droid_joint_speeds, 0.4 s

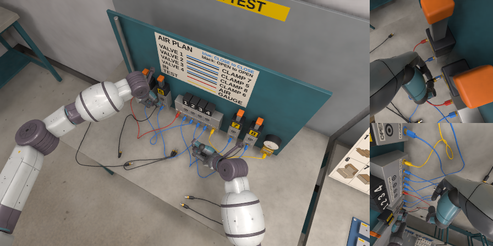R joints 90 45 -53 91 103 -65 134, 829 -90 976, 19 98 -3, -1 -3 -100, 8, tips 24 38 133, 26 79 136, 9 54 93. L joints 112 30 -75 68 71 -92 134, 950 171 929, 21 -55 -81, 4 -82 57, 0, tips 24 -43 133, 27 -70 136, 9 -56 78. Torso joints 379. Base. Camera 467 -288 1949, 40 25 -88, 48 -87 -3

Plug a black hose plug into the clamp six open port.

[0.00, 0.00, 0.00, 0.00, 0.00, 0.00, 0.00, 0.93, 0.000, 0.000, 0.000, 0.000, 0.000, 0.000, 0.000, 0.000, 0.000, 0.00, -0.01, 0.00, -0.03, 0.00, 0.00, -0.01, 1.00, 0.000, 0.000, 0.000, 0.000, 0.000, 0.000, 0.000, 0.000, 0.000, 0.000, 0.000, 0.000, 0.000]
